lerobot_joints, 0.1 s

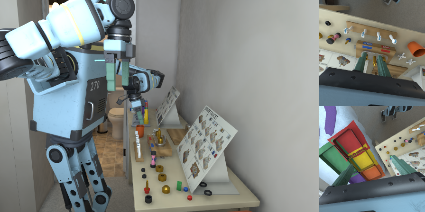R joints 122 77 -84 110 -74 115 -143, 337 -428 1232, 0 0 -100, 0 100 0, 110. L joints 83 20 -94 130 61 -102 125, 295 58 974, 26 8 -96, -29 96 0, 31. Torso joints 514. Base. Camera 549 -1049 1317, -14 97 -22, 99 15 4
{"right_j1.pos": 122.0, "right_j2.pos": 77.1, "right_j3.pos": -83.8, "right_j4.pos": 110.1, "right_j5.pos": -73.8, "right_j6.pos": 115.3, "right_j7.pos": -143.1, "right_grip.pos": 100, "left_j1.pos": 83.3, "left_j2.pos": 20.4, "left_j3.pos": -93.9, "left_j4.pos": 130.2, "left_j5.pos": 60.5, "left_j6.pos": -101.7, "left_j7.pos": 125.0, "left_grip.pos": 29, "t1.pos": 514.4, "forward.pos": 0.0, "left.pos": 0.0, "turn_left.pos": 0.0}

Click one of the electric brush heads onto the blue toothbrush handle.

{"right_j1.pos": 122.0, "right_j2.pos": 77.1, "right_j3.pos": -83.8, "right_j4.pos": 110.1, "right_j5.pos": -73.7, "right_j6.pos": 115.3, "right_j7.pos": -143.0, "right_grip.pos": 100, "left_j1.pos": 81.3, "left_j2.pos": 14.2, "left_j3.pos": -98.3, "left_j4.pos": 122.7, "left_j5.pos": 57.5, "left_j6.pos": -97.6, "left_j7.pos": 126.5, "left_grip.pos": 29, "t1.pos": 514.5, "forward.pos": -0.1, "left.pos": 0.1, "turn_left.pos": 0.0}
